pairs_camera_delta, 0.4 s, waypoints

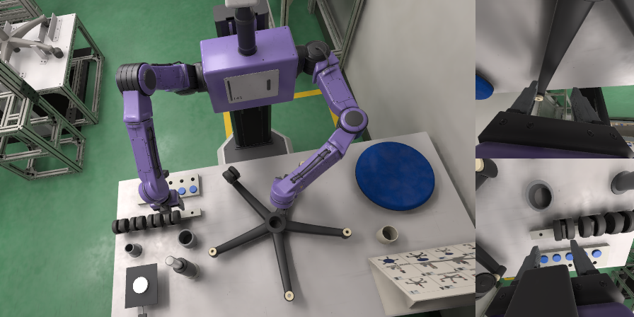R -246 189 1126, 10 44 89, -98 21 0, 61. L 201 96 1174, 26 -10 96, -94 -25 23, 64. Base. Camera 1211, -9 -45 -89

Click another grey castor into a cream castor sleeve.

R: position x=-23 y=+7 z=+26 rotation rx=+0.2 ry=+1.1 rz=+2.2 grip=+10 | L: position x=+25 y=+5 z=+14 rotation rx=+1.5 ry=+5.3 rz=+9.2 | base forward=+0 left=+0 turn_left=+0.0
